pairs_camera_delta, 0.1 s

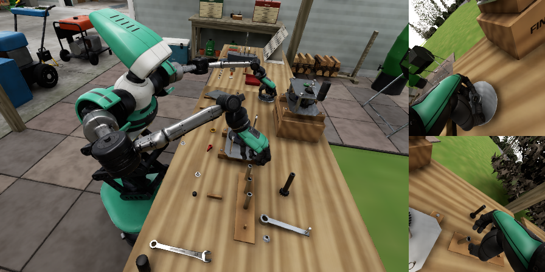R 160 76 693, -5 78 63, 94 26 -24, 32, tips 15 23 124, 23 70 125, 6 70 125, -10 40 66, -22 39 60. L 384 -236 1277, -5 78 62, -98 -16 11, 12, tips 17 -28 106, 18 -66 107, 6 -44 64, -10 -41 58, -21 -41 52. Base. Camera 1447, 5 -78 -62

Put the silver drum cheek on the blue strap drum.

R: position x=+0 y=+0 z=+0 grip=+1 thumb thumb_x=+0 thumb_y=+0 thumb_z=+0 index index_x=+0 index_y=+0 index_z=+0 middle middle_x=+0 middle_y=+1 middle_z=+0 ring ring_x=+0 ring_y=+0 ring_z=+0 little little_x=+1 little_y=+0 little_z=+0 | L: position x=+0 y=-9 z=-7 rotation rx=-0.1 ry=+0.1 rz=-0.1 grip=-12 thumb thumb_x=+0 thumb_y=-4 thumb_z=-2 index index_x=+1 index_y=+6 index_z=-2 middle middle_x=+0 middle_y=-1 middle_z=-2 ring ring_x=+0 ring_y=+0 ring_z=+0 little little_x=+0 little_y=+0 little_z=+0 | base forward=+0 left=+0 turn_left=+0.0
